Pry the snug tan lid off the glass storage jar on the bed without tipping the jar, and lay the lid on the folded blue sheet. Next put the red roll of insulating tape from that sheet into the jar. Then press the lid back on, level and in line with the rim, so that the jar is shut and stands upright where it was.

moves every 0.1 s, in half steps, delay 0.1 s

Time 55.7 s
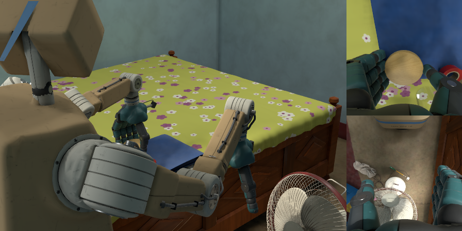C523 R538681531492599493439500579156t500404681i543593684m514593684r486593684l457593684e506637463 L452696644500600500562500422090t500560680i543443684m514443684r486443684l457443684e413624571

L499502496t500481499i500509500m500509500r500509500l500509500
L498500494t500493500i500503500m500503500r500503500l500503500
Lt500501500i500499500m500499500r500499500l500499500
Lt500501500i500498500m500498500r500498500l500498500
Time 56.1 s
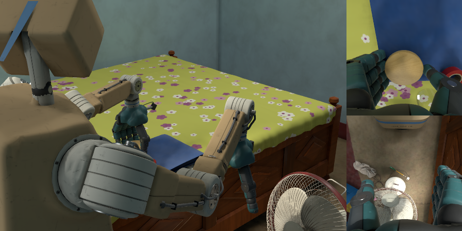C523 R538681531492599493439500579156t500404681i543593684m514593684r486593684l457593684e506637463 L452697644500600501562501422093t500561680i543443684m514443684r486443684l457443684e413625570

L498500494t500501500i500498500m500498500r500498500l500498500
Lt500502500i500498500m500497500r500497500l500498500
Lt500505500i500495500m500494500r500495500l500495500
Lt500512500i500490500m500488500r500490500l500490500
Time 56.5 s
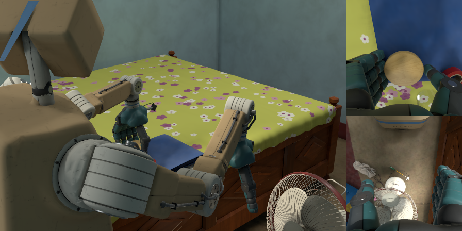C523 R538681531492599493439500579156t500404681i543593684m514593684r486593684l457593684e506637463 L453698644500600500562500422096t500563680i543440684m514440684r486440684l457440684e414625570

Lt500513500m500490500
Lt500512500m500494500
Lt500504500
Lt500499500
